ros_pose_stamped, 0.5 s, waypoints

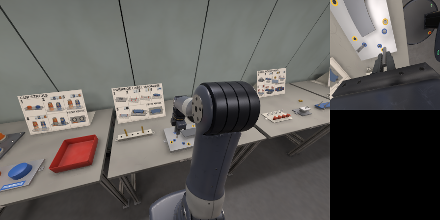R 442 -56 1012, 1 1 -100, -100 1 -1, 11. Base. Head -14 39. Camera 24 132 1553, 75 -19 -63, -25 -97 0
pose: {position: {x: 0.4420, y: -0.0559, z: 1.0123}, orientation: {x: -0.705, y: 0.709, z: 0.001, w: 0.004}}
gripper: {position: 0.0110}
base: {forward: 0.0000, left: 0.0000, turn_left: 0.000}
head: {pan: -0.250, tilt: 0.680}

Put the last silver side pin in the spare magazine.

pose: {position: {x: 0.4299, y: -0.1043, z: 0.9740}, orientation: {x: -0.705, y: 0.709, z: -0.001, w: 0.001}}
gripper: {position: 0.0000}
base: {forward: 0.0001, left: -0.0003, turn_left: -0.001}
